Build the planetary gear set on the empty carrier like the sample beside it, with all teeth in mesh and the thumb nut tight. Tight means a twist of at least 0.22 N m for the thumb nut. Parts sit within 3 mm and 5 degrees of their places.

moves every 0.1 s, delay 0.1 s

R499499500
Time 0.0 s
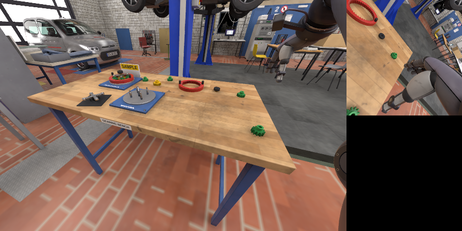C536 R579528341500600499536501593081t513490603i518589604m503589605r489590602e553525261 E520536

R499498500
R499495499e500496500
R499491499e499490499
R499486499e499485498
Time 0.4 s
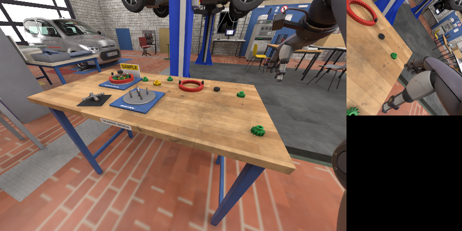C536 R579528341500600499536501593081t513490603i518589604m503589605r489590602e553525261 E520536

R499481500e500481499
R499477500e500476499
R499472500e501476502
R499468500e504479507
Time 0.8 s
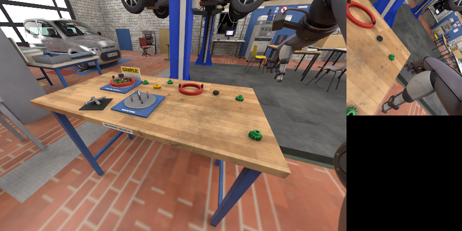C536 R579528341500600499536501593081t513490603i518589604m503589605r489590602e553526261 E520536

R499465500e507484512
R500467500e506482510
R499469500e503477505
R499471499e499471500
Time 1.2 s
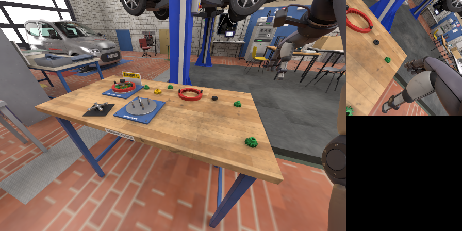C536 R579526341500600499536501593081t513490603i518589604m503589605r489590602e555529264 E520536

R498471499e499470499
R498471499e499472500
R499472500e499472499
R499472500e500472500
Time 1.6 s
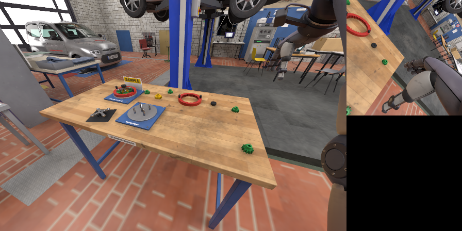C536 R579526341500600499536501593081t513490603i518589604m503589605r489590602e555529264 E520536

R499471500e501474502
R499471499e500472499
R499473500e499470498
R499472500e500471499
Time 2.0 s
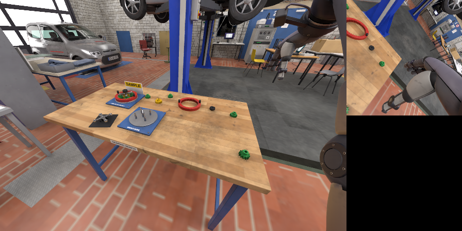C536 R579526341500600499536501593081t513490603i518589604m503589605r489590602e555529264 E520536

R499470500e501474502
R499469499e502474503
R499471499e500472500
R498473500e498470497
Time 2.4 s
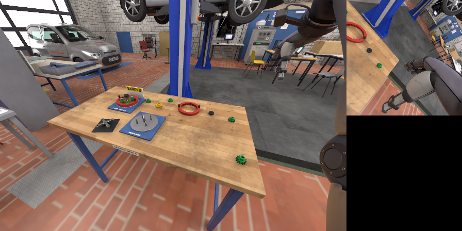C536 R579526341500600499536501593081t513490603i518589604m503589605r489590602e555529264 E520536

R499472500e499471498
R499472500e499471499
R499471499e500472499
R499472499e500473500
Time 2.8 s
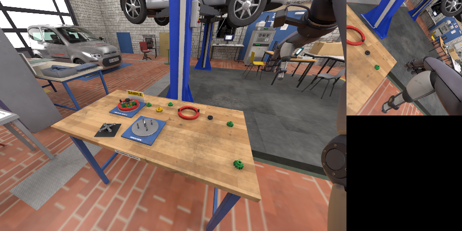C536 R579527341500600499536501593081t513490603i518589604m503589605r489590602e554529264 E520536

R498472499e500473500
R499471499e501476502
R499473500e499472499
R499472500e500472500
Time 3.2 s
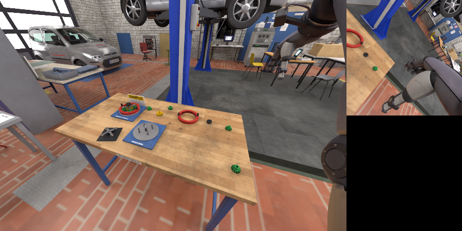C536 R579526341500600499536501593081t513490603i518589604m503589605r489590602e554529264 E520536

R498471500e500473500
R498471499e501473500
R499473499e499471498
R499475500e497467494
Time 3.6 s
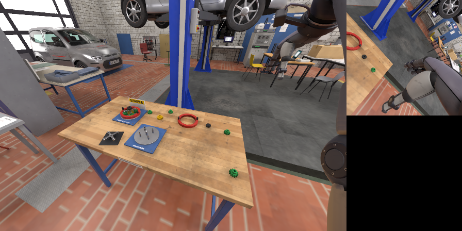C536 R579526341500600499536501593081t513490603i518589604m503589605r489590602e555529264 E520536

R499478500e493461489
R498482499e494469490
R498488499e497480494
R499493499e499492498
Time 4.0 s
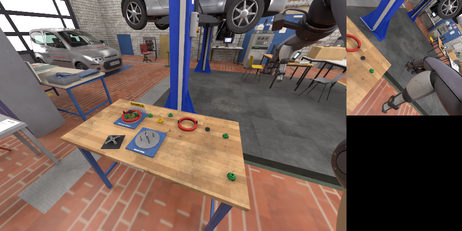C536 R579528341500600499536501593081t513490603i518589604m503589605r489590602e553526261 E520536

hold
hold
hold
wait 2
Rr500495501
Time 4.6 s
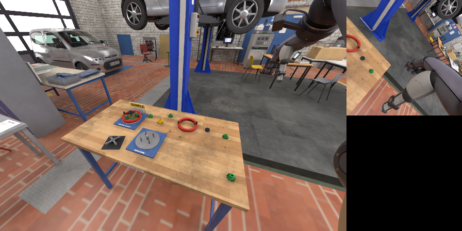C536 R579528341500600499536501593081t513490603i518589604m503589605r489590602e553525261 E520536

Ri501500500m501500500r500472498
Ri502500500m502500500r501448478
Rr502452460
Rr501472457
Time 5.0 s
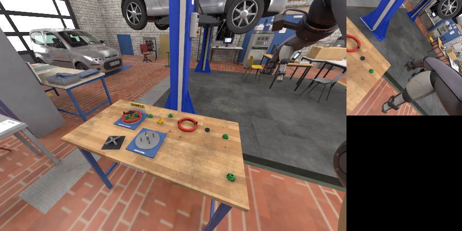C536 R579528341500600499536501593081t513490603i519589604m505589605r491550593e553525261 E520536

Rr501492475
hold
Rr500500495
Rr500500496 B501501501
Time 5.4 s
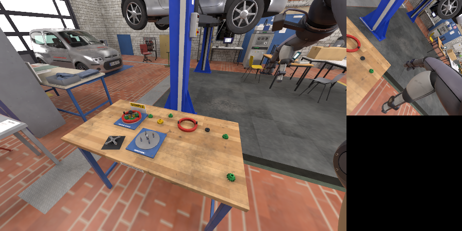C536 R579528341500600499536501593081t513489603i520589604m505589605r492534559e553525261 E520536

B506506505
B513514511
B519523516
R495501506 B525530522
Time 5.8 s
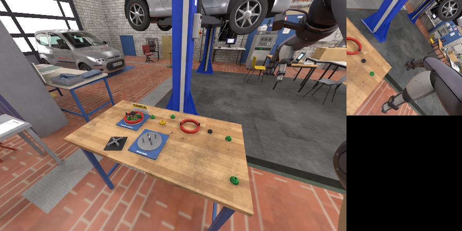C536 R579528341499600500536501593081t513489603i520589604m505589605r492534555e553525261 E520536

B531536527
B536541531
B539545534
B541549536
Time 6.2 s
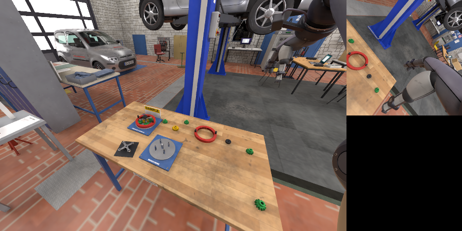C536 R579528341500600499536501593081t513489603i520589604m505589605r492534555e554525258 E520536

B542551537
B543551538
B542550538
B540548536
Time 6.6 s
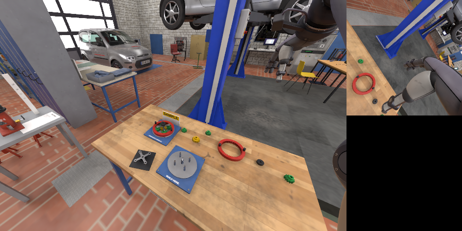C536 R579528341500600499536501593081t513489603i520589604m505589605r492534555e555525257 E520536

B538545533
B534540530
B529534526
B524528521
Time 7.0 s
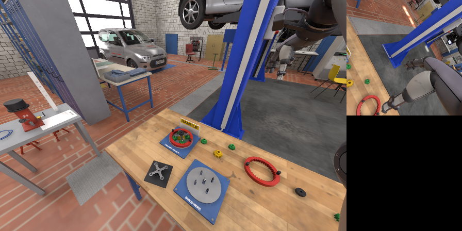C536 R579528341500600499536501593081t513489603i520589604m505589605r492534555e555524257 E520536

B518521515
B511513509
B505505504
hold
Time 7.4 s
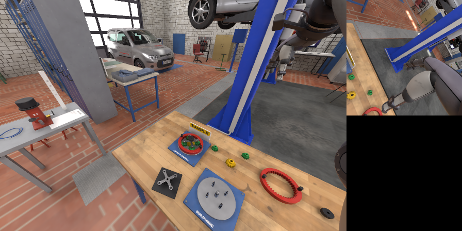C536 R579528341500600499536501593081t513489603i520589604m505589605r492534555e553524259 E520536

hold
hold
hold
hold
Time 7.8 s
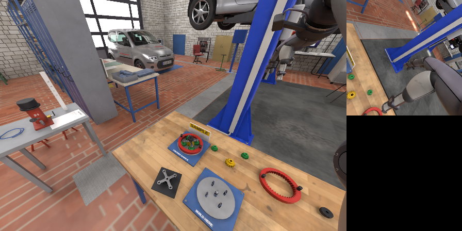C536 R579528341500600499536501593081t513489603i520589604m505589605r492534555e553525261 E520536

hold
hold
E498501
E483506
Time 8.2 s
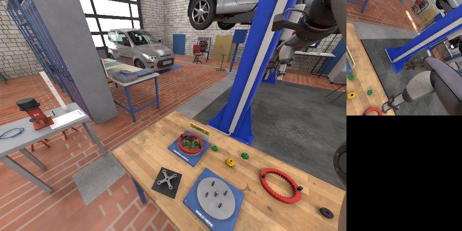C536 R579528341500600499536501593081t513489603i520589604m505589605r492534555e553525261 E520536

E455515
E421526
E391535
E371542
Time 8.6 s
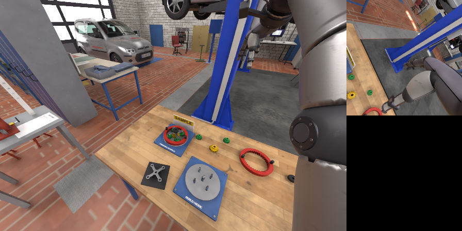C540 R553527356500600499515501599081t513489603i520589604m505589605r492534555e544523272 E508540

E365544
E373541
E396534
E431523
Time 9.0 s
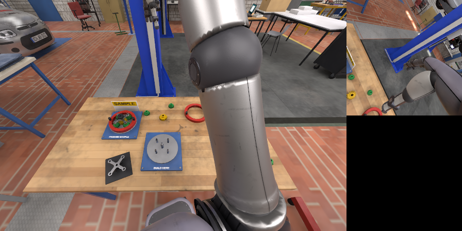C551 R477523366500600499460501592081t513489603i520589604m505589605r492534555e514519290 E475551

hold
hold
hold
hold
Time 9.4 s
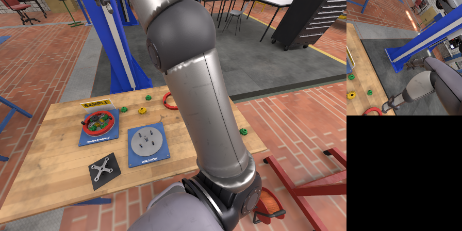C554 R453522361500600499444501583081t513489603i520589604m505589605r492534555e504518293 E465554

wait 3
R500503501
R501517510498498499500
R503542525495496497500
R505576540492492494500e509517530
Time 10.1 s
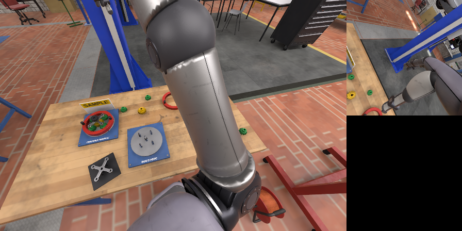C554 R453523362501600499444501583081t513489603i520589604m505589605r492534555e504518293 E465554

R506610549491488493500e515525539
R506638545490482492500e522532546
R504654529491475494500e526540548
R499656509494470497500e531546547
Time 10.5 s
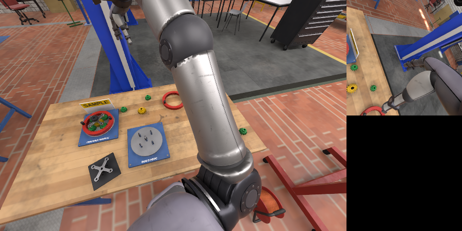C554 R455555376509599489435514575081t513489603i520589604m505589605r492534555e508526304 E465554

R494645489498467502500e535549543
R489622475502466507500e537549536
R485594467506468511500e537545529
R484566467508473513500e534539521
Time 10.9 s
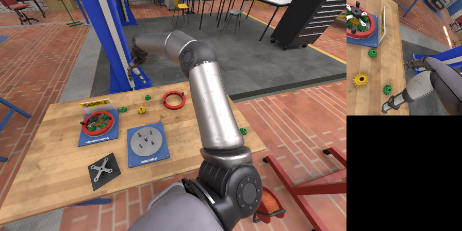C554 R455604376514598488413518546081t513489603i520589604m505589605r492534555e518541319 E465554

R486541472508480512500e528531514
R490522481506487509500
R495510489503493506500
hold
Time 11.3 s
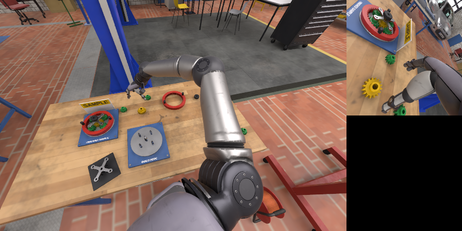C554 R450622368503600499403503523081t513489603i520589604m505589605r492534555e527552324 E465554

hold
hold
hold
hold
hold
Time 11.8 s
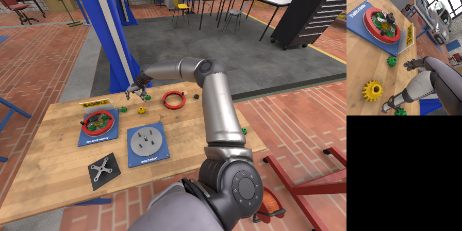C554 R449623367500600499402501520081t513489603i520589604m505589605r492534555e529553325 E465554

R499498498
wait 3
R499510499t500503501i500495501m500497500
R499521499501500500500t500511501i500486501m500488500
R499530499t500511501i500486501m500488500
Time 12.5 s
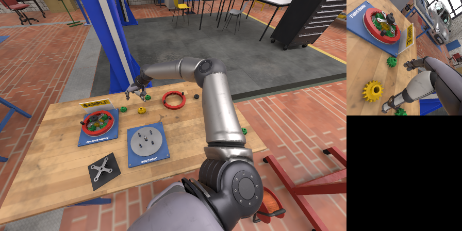C554 R449623367500600499402501520081t513490603i520588605m505589605r492534555e529553325 E465554

R500531499t500512500i500490500m500488500
R500522498t500503500m500495500
R500511498t500505500m500496500
Rt500510500i500495500m500495500r500500499
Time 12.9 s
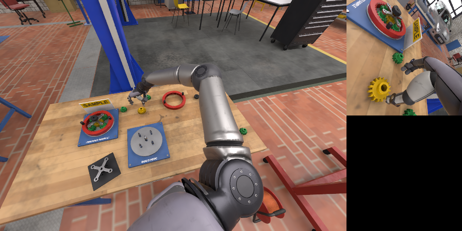C554 R449633367501600500402501520059t513503604i520574605m505575605r492534555e527558326 E465554

Rt500503500i500499500m500498500r500501500
R500500499t500509500i500495500m500495500r500500499
Rt500497500i500502500m500501500r500500501
R503499496
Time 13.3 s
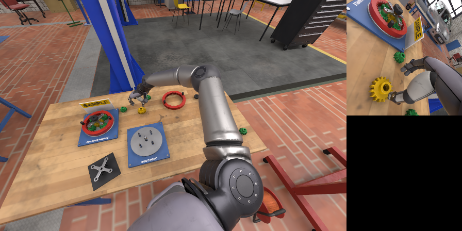C554 R449634367500600500402500520051t513508605i520571605m505572605r492534555e527559326 E465554

R509498491
R511501489
R510508491
R505515494
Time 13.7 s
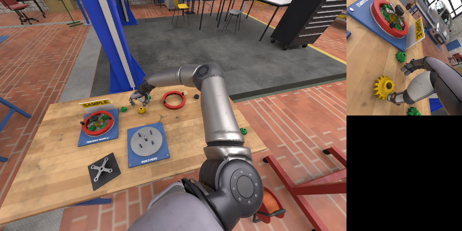C554 R451634365500600500402500521054t513506605i520573605m505573605r492534556e529557326 E465554

R502520497
R500518499
hold
hold
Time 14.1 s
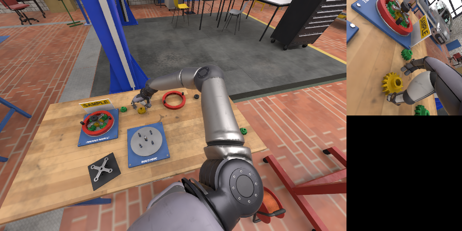C554 R452640364501600500402500520055t513506605i520573605m505573605r492534556e530559326 E465554

hold
hold
Rt500504500i500496500m500496500
R500498498t500512500i500489500m500488500
Ri500489500m500488500
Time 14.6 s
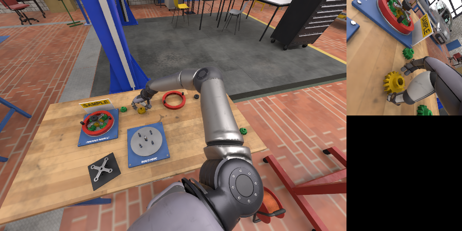C554 R452641364500600500402500520054t513506605i520572605m505572605r492534556e529560327 E465554

R500498499t500511500i500488500m500488500
Rt500510500i500489500m500489500
Rt500509500i500494500m500495500
Rt500504500i500495500m500495500
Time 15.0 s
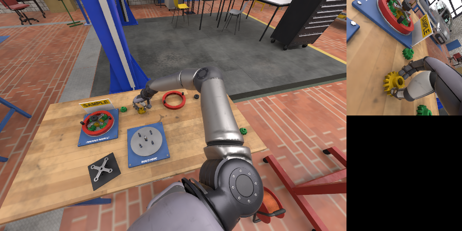C554 R453641364500600500402500520026t513519605i520558606m505558606r492534556e529560327 E465554

Rt500500499m500499499
Rt500505498i500495499m500496498r500500499
Rt501512496i499493498m500494497r500500497
R500496499t501516495i499493497m500493497
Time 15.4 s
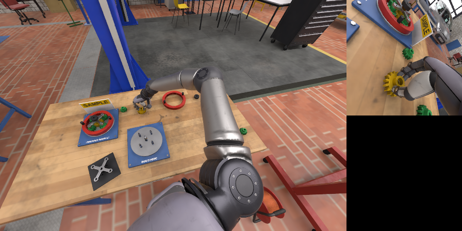C554 R453641364500600500402500520019t513522604i520554606m505554605r492534555e529560327 E465554

R500493499
R500487498i499493498m500493498r500500498
R500483498r500500498
R500485498r500500498
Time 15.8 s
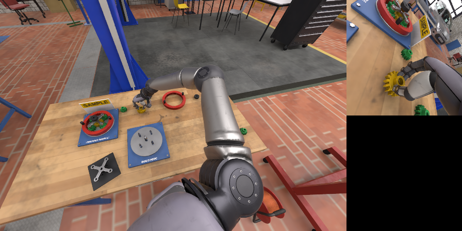C554 R453639364500600500402500520016t513524604i520552605m506554605r492534552e530559326 E465554

Rm499491497r500500498
hold
Rt501513497r500500498
hold
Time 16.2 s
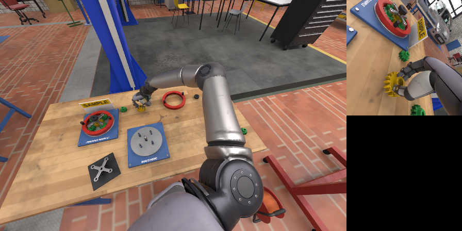C554 R453636364501600500402500521016t513524604i520552605m505554605r492534550e530557326 E465554

hold
R500487497500498500500i499495498m500493497r500501498
R501475493500495499500t501512496i499496498
R504460481501489500500t501510497i500497499m500494498
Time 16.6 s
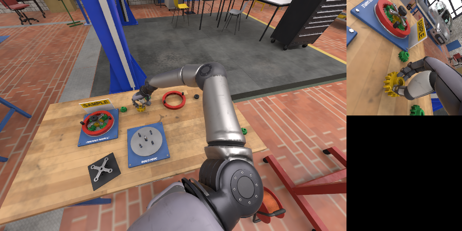C554 R453634364500600500402500519016t513524604i520552605m505554605r492534548e531557326 E465554

R509454465500483500500r500501499
R515458446500477500500t501512497i500495499m500493497
R520468432500472500500t500513496e540487490
R523482423500469499500t500514496i499494498m500491496r500501500e540495491
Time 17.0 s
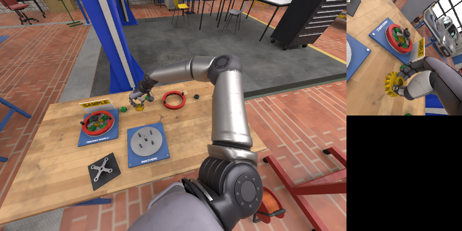C554 R456621352500600501400500500016t513524604i520552605m505554605r492536547e538550323 E465554

R524493419500468499500
R523500419500471500500
R521505424499475500500t500512497i499495499m500492497
R517508438499481500500
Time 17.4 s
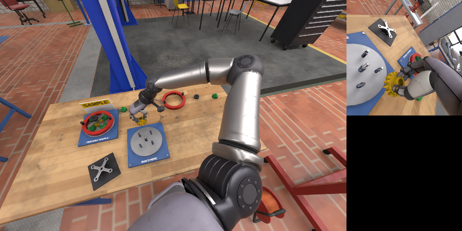C554 R463618327500600502406501466016t513524604i520551605m505554605r492536547e550548320 E465554

R513510455499487500500
R508508473t501511497i499496499m500493498
Rt501509498i499497499m500494498
Rt500507498i499498499m499495498
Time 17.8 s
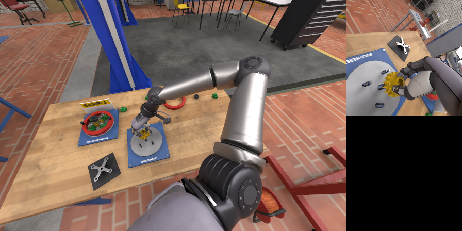C554 R467621313500600501412500453016t513524604i520551605m506554605r492536547e554548319 E465554

R500500498500499499500t500506498i499499499m499496498
Rt500505499i500499500r500499501
Rt500507499r500499502
R499499499500500500500t500511497i500496499m500493497
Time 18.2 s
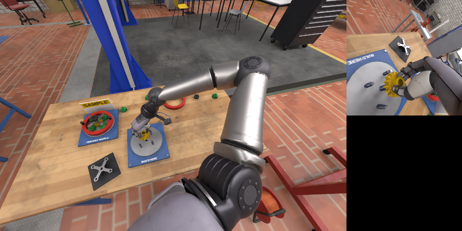C554 R468622312501600501412501453017t513523604i520552605m505554605r492536547e554548319 E465554

Rt501514496i499494498m500492497r499500500
Rt500511497i499495499m500493498r500501499
R499500499t500509498i499497499m500494498
Rt500508498
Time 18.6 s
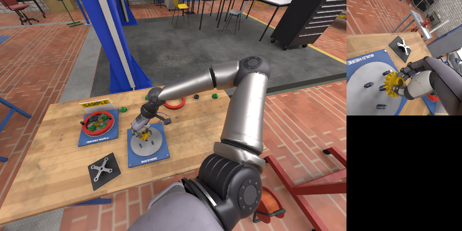C554 R468621312500600501412501453016t513524604i520552605m505554605r491536548e554548319 E465554

Rt500506499i499498499m500495498
R499499500t500505499i500499500
Rt500504499m500496499r500499501
R499499499r500499502
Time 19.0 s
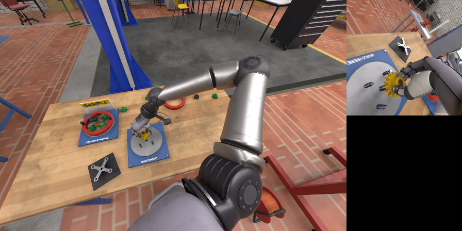C554 R467622312500600501412501453017t513523605i520552605m505554605r492536548e554548319 E465554

Rt500503499i500499500m500497499
R499503499t500502500i500500499r500499503
R499509500501500501500m500498499
R499515500r500499502
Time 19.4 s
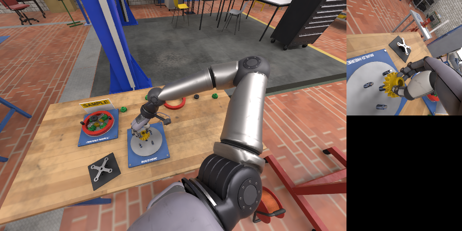C554 R467622312500600501412501453018t513522605i520552605m505554606r492535550e553549320 E465554

R499519500t500506499i499498500m500497499
R499521500t500507498
R499522500t500507498m500496498r500501498
R500522500i500497499
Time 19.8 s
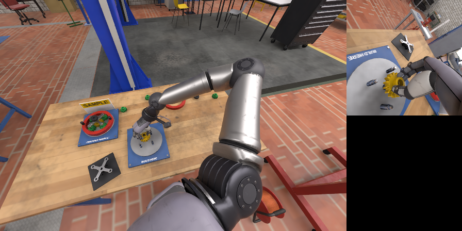C554 R467629313500600501412500453017t513523605i520552605m505554606r492534552e552550321 E465554

R500522500t500505499
R500518499
Rt500508498m500495498
Rt500510498i499497500r500500499
